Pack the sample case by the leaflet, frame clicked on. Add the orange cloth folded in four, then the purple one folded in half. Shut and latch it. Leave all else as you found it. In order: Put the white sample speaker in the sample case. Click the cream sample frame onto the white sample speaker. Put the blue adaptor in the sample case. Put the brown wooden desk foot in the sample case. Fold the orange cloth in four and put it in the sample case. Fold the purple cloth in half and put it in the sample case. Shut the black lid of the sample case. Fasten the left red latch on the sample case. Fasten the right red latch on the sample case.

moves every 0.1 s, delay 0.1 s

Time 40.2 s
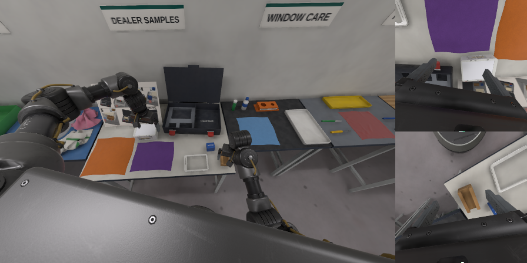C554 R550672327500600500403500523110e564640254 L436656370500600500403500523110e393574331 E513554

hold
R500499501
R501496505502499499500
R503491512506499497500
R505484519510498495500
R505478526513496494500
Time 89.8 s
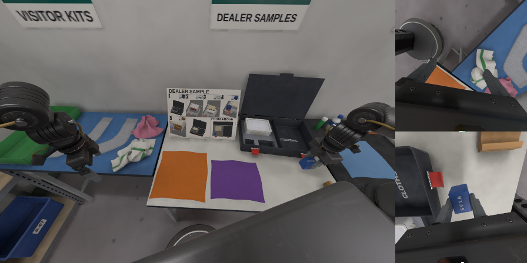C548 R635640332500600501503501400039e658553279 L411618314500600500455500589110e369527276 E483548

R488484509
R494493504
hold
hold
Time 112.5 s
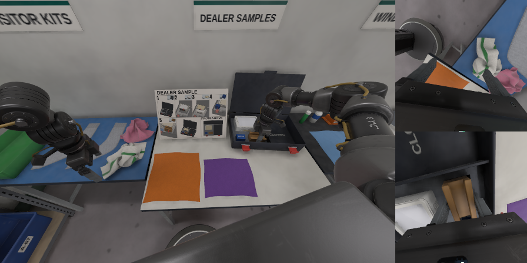C548 R595657381499600500493500400055e622559335 L411618315500600501455500589110e370527277 E483548

R500512500498500500490
R500512500497500500490
hold
hold
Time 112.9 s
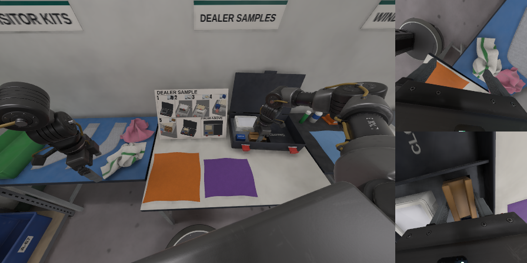C548 R595658381499600500493500400055e622559335 L411618315500600501455499589110e370527277 E483548

R500503500
R500495500
R500488501
R500485500500500500490
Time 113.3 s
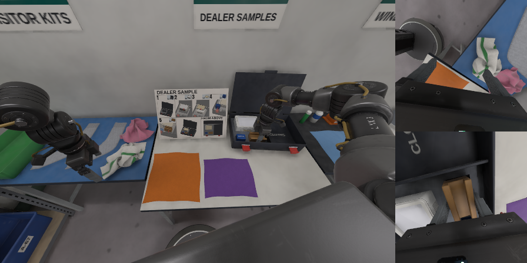C548 R595656380499600498493498400052e622557334 L410618314500600500455500589110e369527275 E483548

R500488499500500500490
R500495499500500500490
R500499500500500500490
hold
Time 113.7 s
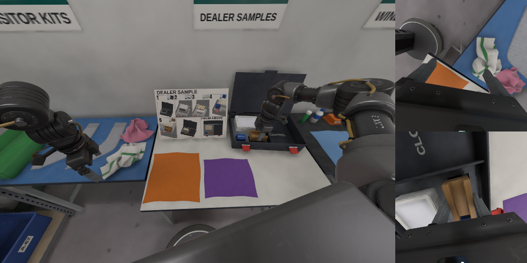C548 R595652380499600498493498400050e622556334 L411618314500600500455500589110e369527276 E483548

hold
hold
hold
hold
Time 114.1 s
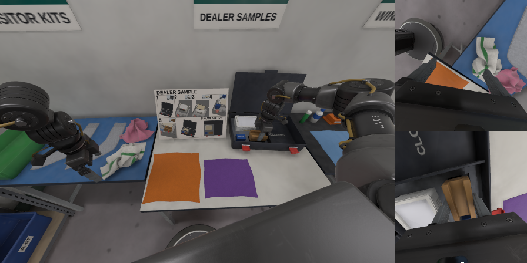C548 R595652380499600498493498400050e622556333 L410618314500600500455500589110e369527276 E483548

R499502497495500503500
R498504494491500506500
R498505496492500505500e490502507
R500505500496500503500e492500506
